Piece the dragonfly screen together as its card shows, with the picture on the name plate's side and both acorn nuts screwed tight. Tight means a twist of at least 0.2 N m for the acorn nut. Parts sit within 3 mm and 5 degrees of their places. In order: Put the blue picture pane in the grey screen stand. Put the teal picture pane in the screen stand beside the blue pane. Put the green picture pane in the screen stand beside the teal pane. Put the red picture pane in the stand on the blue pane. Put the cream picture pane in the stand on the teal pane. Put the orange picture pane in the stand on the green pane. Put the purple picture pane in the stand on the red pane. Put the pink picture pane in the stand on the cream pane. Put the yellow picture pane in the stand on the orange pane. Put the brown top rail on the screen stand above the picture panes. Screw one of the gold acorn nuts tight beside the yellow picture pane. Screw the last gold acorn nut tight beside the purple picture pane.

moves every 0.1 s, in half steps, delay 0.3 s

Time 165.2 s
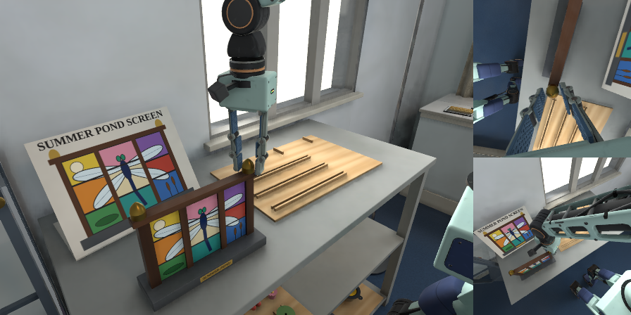C527 R505571387499600500404499529035e573451363

R500502500500390500500
R500502500500388500500e509504527
R500500500500390500500
R500500500498390499500
R501500498498388499500
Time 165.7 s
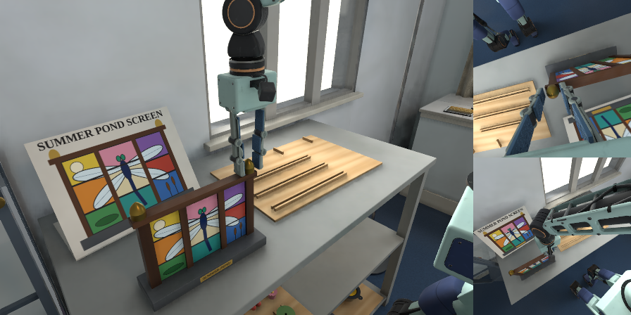C527 R505571387500600500427500432035e575451368

R500500500500390500500
R500500500499390502500
R500500500499390502500
R500500500500388500500
R500500500500388500500
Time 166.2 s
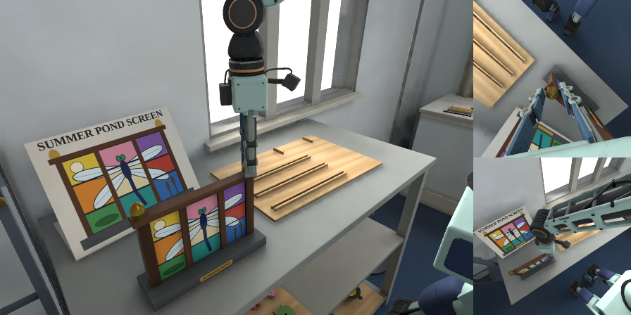C527 R505571387501600500522500402035e577453375

R500500500500394500500
R502500501500422500500
R500500500500456500465
R500500500500494500500
R500500500500526500500
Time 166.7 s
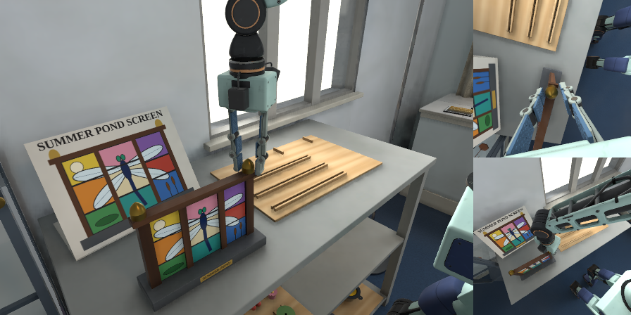C527 R505571387500600500595500469035e579454382

R500500500500562500500
R500500500500590500500
R498500499500604500500
R500500500500606500500
R501500498500606500500
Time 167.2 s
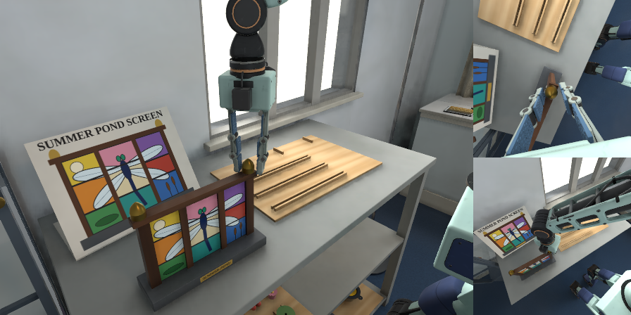C527 R505571387500600500594500465035e579454381

R501500498501606498500
R500500500501608498500
R500500500500606500500
R502500501500604500500
R502500501500606500500
